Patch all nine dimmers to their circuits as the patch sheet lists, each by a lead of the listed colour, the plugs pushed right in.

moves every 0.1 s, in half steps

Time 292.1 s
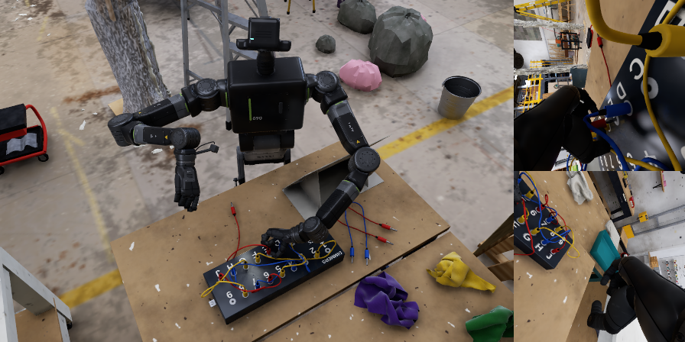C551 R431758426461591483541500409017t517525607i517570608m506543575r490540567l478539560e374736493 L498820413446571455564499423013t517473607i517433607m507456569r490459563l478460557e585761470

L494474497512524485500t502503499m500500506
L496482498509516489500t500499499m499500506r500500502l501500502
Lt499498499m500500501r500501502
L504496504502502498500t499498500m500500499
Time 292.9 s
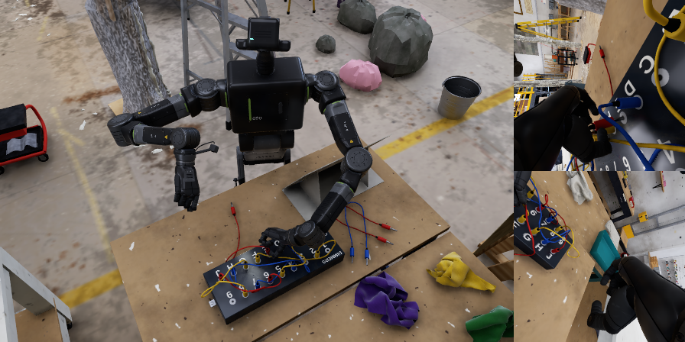C551 R431758426462591482541500409017t517525607i517570608m506543575r490540567l478539560e374736493 L497817413447578466554500416013t518473607i517433607m506457574r490460567l479461559e578757465

hold
L504498502t500495500i501504501
L508498497
L508498497i501505500
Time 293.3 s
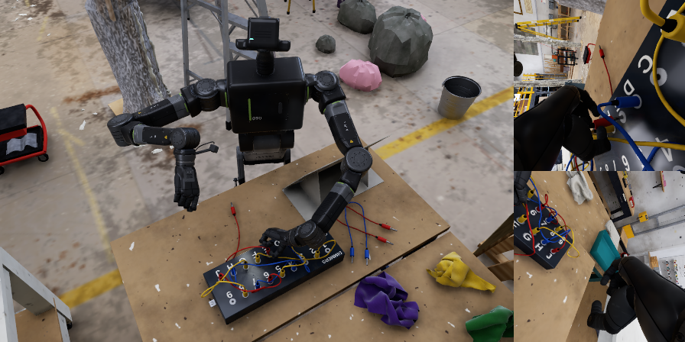C551 R431758426462591483541500409017t517525607i517570608m506543575r490540567l478539560e374736493 L498817412447578466554500416008t518469607i518437608m506456574r490459566l479461559e578757466

Lt499503500i500506500
Li500505500
Li501505500
Lt500501500i501506500
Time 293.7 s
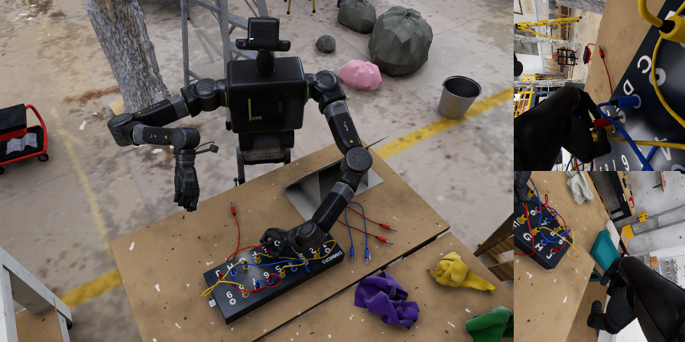C551 R431758426462591483541500409017t517525607i517570608m506543575r490540567l478539560e374736493 L498817413447578466554500416008t517473607i519442609m506456574r490459566l479461559e578757466

Lt500497499i500503498
Lt501490496i501508494m500500497r500500498l500500498
Lt502484493i503514491r500500497
Lt502482491i503517489m500500497r500500497l501500497
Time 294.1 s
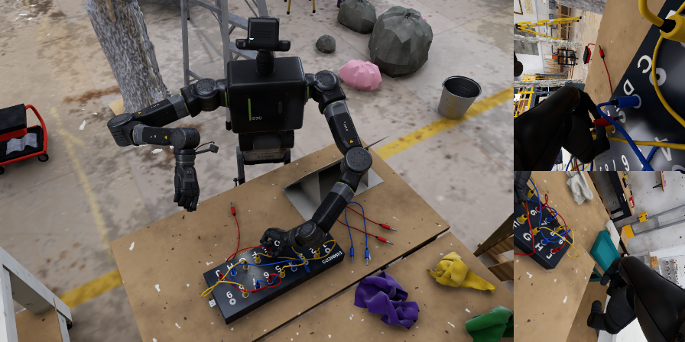C551 R431758426462591483541500409017t517525607i517570608m506543575r490540567l478539560e374736493 L498817412447578466554500416004t517468606i518443608m506456571r490459564l479460557e578757466

Li504518489m500500497r500500497
Lt502483491i504519488m500500497r500500497l501499498
Lt502483490m500500497r500500497l500500498
Li504520487m500500497r500500497l500500498
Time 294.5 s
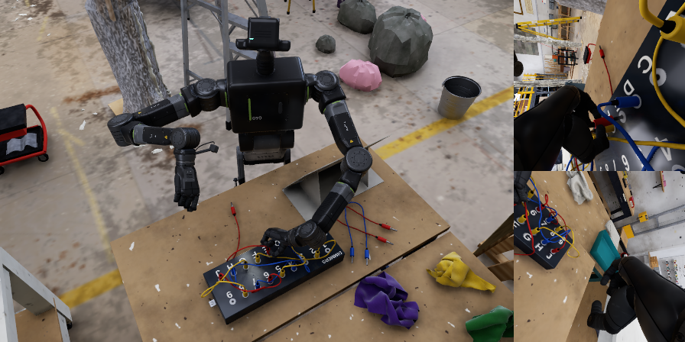C551 R431758426462591482541500409017t517525607i517570608m506543575r490540567l478539560e374736493 L498817413447578466554500416003t517467607i518442609m506456568r490460560l479460554e578757466

L504500504
L506502503t502483490m500500497r500499497l500499498
L506508503
L504514502
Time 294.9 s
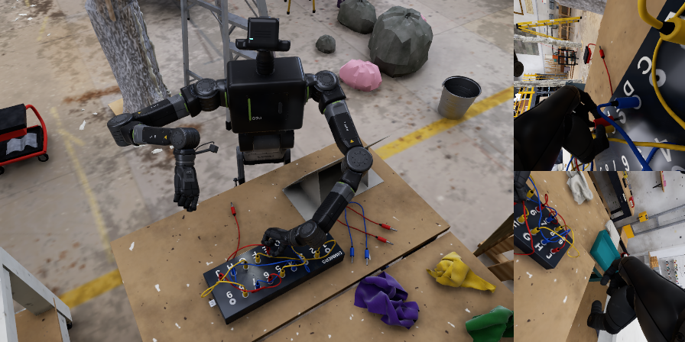C551 R431758426462591483541500409017t517525607i517570608m506543575r490540567l478539560e374736493 L498817413447577466554500416003t517467607i518442609m506456565r490459557l479459552e579757466

L504520502m500499498r499499499l500499499
L504524502
L504528502
L504528502r500499499l500500499
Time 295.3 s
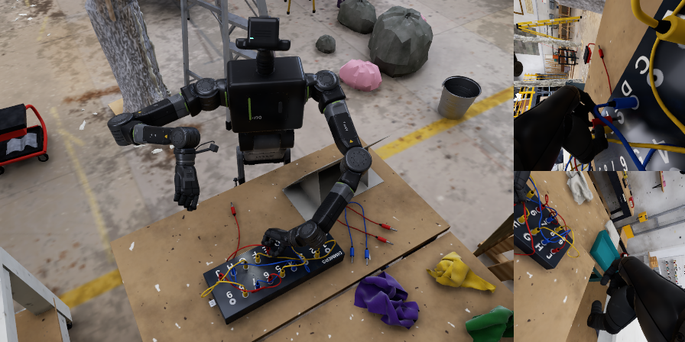C551 R431758427462591482541500409017t517525607i517570608m506543575r490540567l478539560e374736493 L498818413447577466554500416003t516466606i518442609m506455563r490458557l478458551e578758466

hold
hold
hold
hold
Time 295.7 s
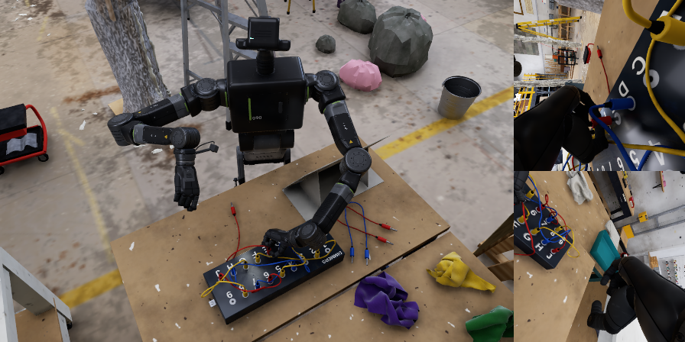C551 R431758426462591482541500409017t517525607i517570608m506543575r490540567l478539560e374736493 L498819413447577466554500416003t516466606i518442609m506455563r490457556l478458551e578759466

L506514499
L508514499
L506516497
L504512496
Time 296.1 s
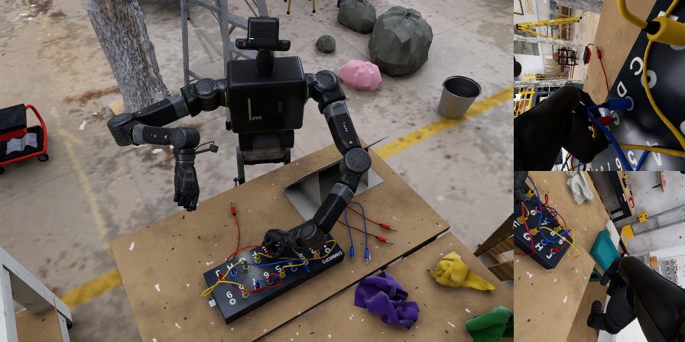C551 R431758426462591482541500409017t517525607i517570608m506543575r490540567l478539560e374736493 L498820413447577466554501416003t516466606i518441610m506455563r490457556l478458551e578759466

L502514498
L502516500e494500499
L502520500
L504522502
